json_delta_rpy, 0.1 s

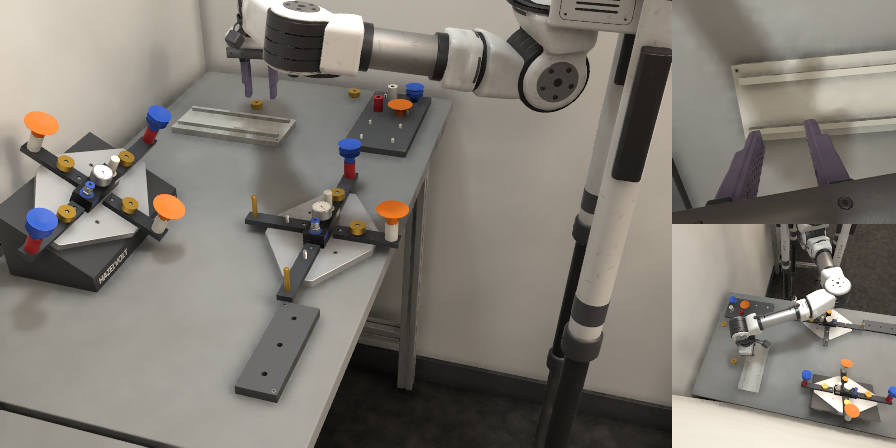R 766 -177 948, -1 0 -100, 99 14 -1, 38. Base. Camera 214 1105 1573, 25 -79 -56, -96 -29 -1

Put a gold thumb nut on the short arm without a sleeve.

{"arm": {"position": {"x": 11.0, "y": -20.2, "z": -2.7}, "rotation": {"roll": 0.0, "pitch": -0.1, "yaw": 0.4}}}
